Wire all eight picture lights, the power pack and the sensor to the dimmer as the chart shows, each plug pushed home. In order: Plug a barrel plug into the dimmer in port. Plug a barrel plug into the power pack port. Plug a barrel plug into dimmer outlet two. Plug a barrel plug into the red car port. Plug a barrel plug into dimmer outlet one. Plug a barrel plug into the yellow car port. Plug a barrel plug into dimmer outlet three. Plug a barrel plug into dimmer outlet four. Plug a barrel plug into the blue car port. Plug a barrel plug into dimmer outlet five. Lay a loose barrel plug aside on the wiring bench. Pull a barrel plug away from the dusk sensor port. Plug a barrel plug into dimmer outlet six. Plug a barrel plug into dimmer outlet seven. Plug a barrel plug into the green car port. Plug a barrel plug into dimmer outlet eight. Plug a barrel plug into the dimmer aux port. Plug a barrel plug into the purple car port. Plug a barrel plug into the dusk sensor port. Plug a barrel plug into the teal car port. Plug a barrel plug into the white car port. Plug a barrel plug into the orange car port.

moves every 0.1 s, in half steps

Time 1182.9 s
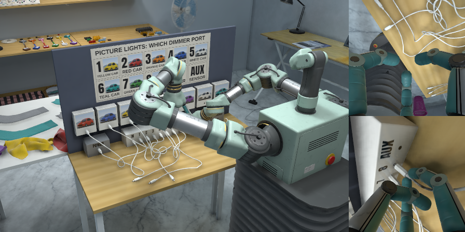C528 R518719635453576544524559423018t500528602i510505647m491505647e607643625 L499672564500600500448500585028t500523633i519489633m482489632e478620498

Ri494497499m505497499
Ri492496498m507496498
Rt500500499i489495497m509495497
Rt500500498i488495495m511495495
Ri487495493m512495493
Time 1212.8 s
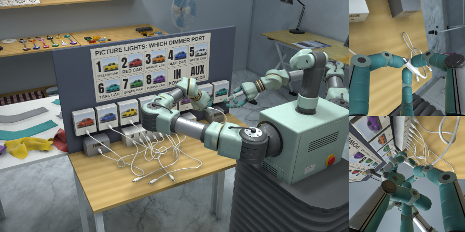C528 R562676628411545496524538411031t500529603i518510647m482510647e684641635 L540687628545571553546430555014t500516632i512493632m488493632e482647533

hold
hold
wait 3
R499498496
R497500493
hold
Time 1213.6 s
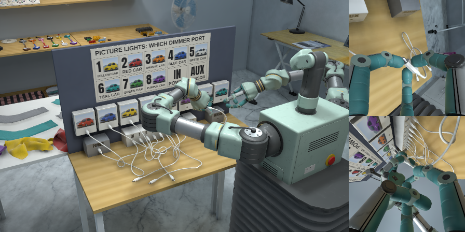C528 R562676628411545496524538411031t500529603i518510647m482510647e684641635 L541687628546571553546430555014t500516632i512493632m488493632e482648533

hold
hold
R491502496
R481506494500498500500
R468512495e462506512
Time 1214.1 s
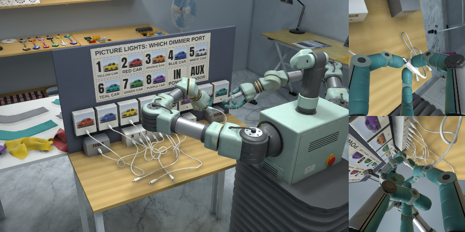C528 R559677627411545495524538411031t500529603i518510647m482510647e682642636 L541687628546571553546430555014t500516632i512493632m488493632e482648533

R460516495
R456518494
R454516495501500502500
R455516498
R457516500
